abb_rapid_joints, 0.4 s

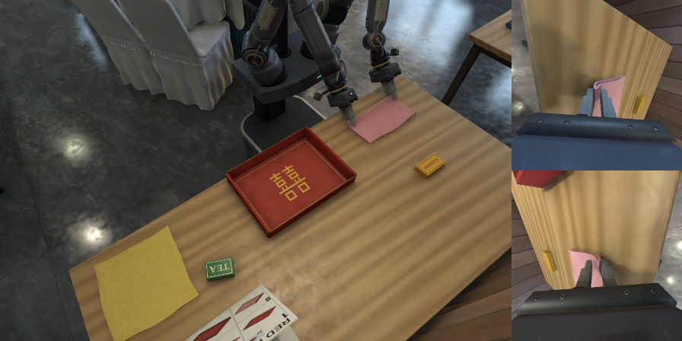R joints -46 37 -29 120 -115 16 41, 511 -89 804, 67 0 -75, -75 0 -67, 17. L joints -17 31 -2 122 -115 27 27, 513 128 804, 67 0 -75, 75 0 67, 14. Torso joints 379. Base. Camera 1004 -777 1706, -49 26 -83, 57 82 -8
T_ROB_R: MoveAbsJ [-45.6,37.4,-29.2,120.4,-115.3,16.3,40.9], vmax, fine, tool0;
T_ROB_R: g_MoveTo 17.0;
T_ROB_L: MoveAbsJ [-16.7,30.5,-1.8,122.3,-115.0,26.8,26.6], vmax, fine, tool0;
T_ROB_L: g_MoveTo 13.6;
Set_torso [378.9];
Set_base [0.0,0.0,0.0];

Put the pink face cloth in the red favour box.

T_ROB_R: MoveAbsJ [-47.9,37.1,-31.6,119.9,-111.7,15.3,37.7], vmax, fine, tool0;
T_ROB_R: g_MoveTo 26.1;
T_ROB_L: MoveAbsJ [-18.1,29.6,-2.3,121.8,-111.6,26.8,23.6], vmax, fine, tool0;
T_ROB_L: g_MoveTo 25.9;
Set_base [0.0,0.1,0.0];
